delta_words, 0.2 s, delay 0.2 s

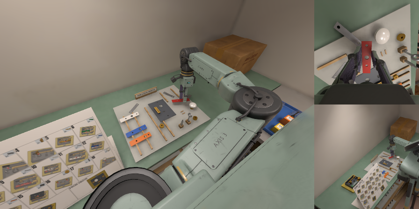R 163 485 491, 4 98 -21, 10 -21 -97, 26. Base. Head -30 48. Camera 541, 0 74 67, 100 0 0

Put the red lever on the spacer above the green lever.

R right 2 up 1 away 4 tipaway 2 cw 15 tipright 7 close 6 B500500500
